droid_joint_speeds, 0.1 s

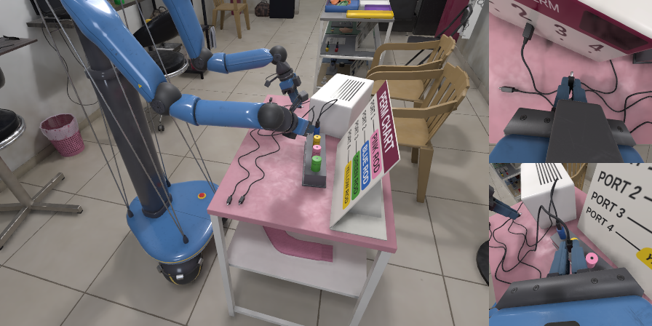R joints -5 25 67 51 -65 109, 670 -6 933, 38 74 -56, 90 -43 4, 11. L joints 12 8 92 6 -75 -15, 571 297 854, 42 -2 -91, -4 -100 0, 11. Torso joints 731. Base. Camera 784 -852 1478, -30 71 -64, 94 35 -5

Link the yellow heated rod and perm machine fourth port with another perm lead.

[-0.04, 0.12, -0.39, 0.42, 0.30, -0.26, 1.00, -0.06, 0.17, -0.28, 0.14, 0.07, -0.35, 1.00, 0.000, 0.000, 0.000, 0.00]
